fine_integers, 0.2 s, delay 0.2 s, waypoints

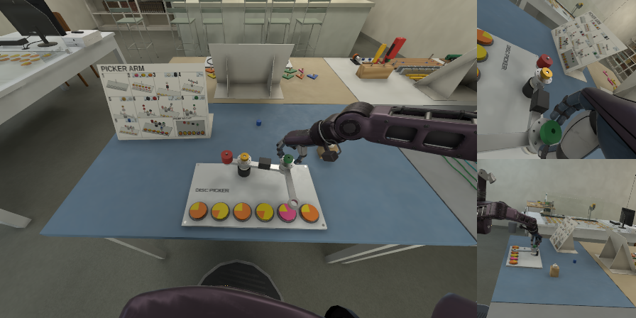R 467 -82 129, 0 -1 -100, 44 90 -1, 36, tips 13 15 104, 20 63 105, 5 63 105, -8 34 55, -18 33 50. Base. Camera 126 12 512, 62 12 -78, 19 -98 0
46720,-8205,12855,-7107,-30600,104,3552,1275,1493,10419,1976,6277,10484,532,6333,10530,-815,3401,5508,-1802,3315,5023,0,0,0

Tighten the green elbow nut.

46741,-8094,12769,4988,-31026,105,3342,1275,1747,10420,1976,6080,10483,533,6080,10532,-816,3400,5514,-1787,3325,5027,-49,-34,-12
